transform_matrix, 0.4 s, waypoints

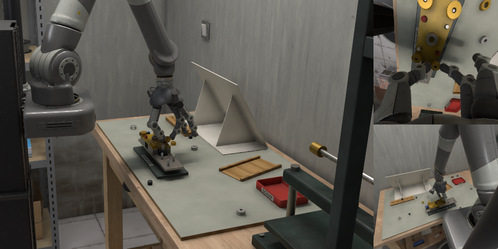R 422 100 117, 4 -10 -99, 93 35 0, 19, tips 0 -23 175, 30 95 176, 0 20 176, -30 95 176. Base. Camera 54 -1498 707, 25 91 -32, 97 -25 3
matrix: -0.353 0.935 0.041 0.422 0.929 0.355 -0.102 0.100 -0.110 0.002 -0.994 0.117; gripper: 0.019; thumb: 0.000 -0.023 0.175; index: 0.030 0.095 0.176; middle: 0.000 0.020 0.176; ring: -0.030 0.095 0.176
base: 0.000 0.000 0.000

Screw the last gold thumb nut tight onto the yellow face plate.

matrix: -0.353 0.935 0.041 0.422 0.929 0.355 -0.102 0.100 -0.110 0.002 -0.994 0.113; gripper: 0.004; thumb: 0.000 -0.016 0.172; middle: 0.000 0.009 0.173
